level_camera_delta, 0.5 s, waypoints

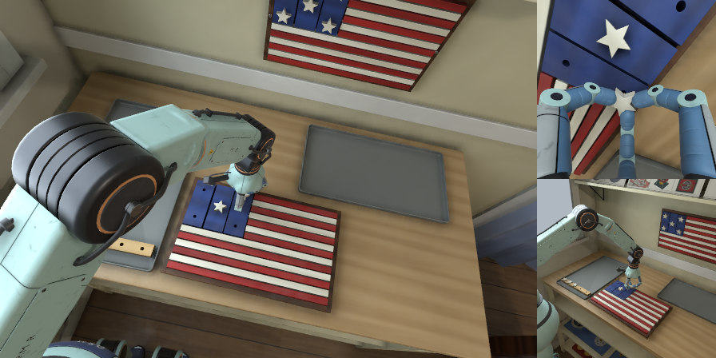R 10 761 348, -3 100 -4, 20 4 98, 18, tips 0 -21 133, 13 8 132, -11 8 132. Base. Camera 1647, 9 88 46, 99 -10 0

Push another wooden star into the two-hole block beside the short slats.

R503505501501500500485t500505497i500498499m500495498 B500500500
